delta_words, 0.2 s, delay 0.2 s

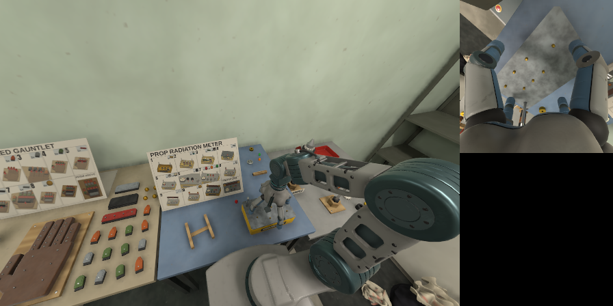R 175 629 337, 0 100 0, -27 0 96, 155, tips 0 -86 159, 87 0 158, 0 88 158, -87 0 158. Base. Camera 724, 0 68 74, 100 0 0

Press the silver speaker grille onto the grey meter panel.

R up 23 tipaway 0 close 33t500518499i483500499m500482499r518500499 B500500500
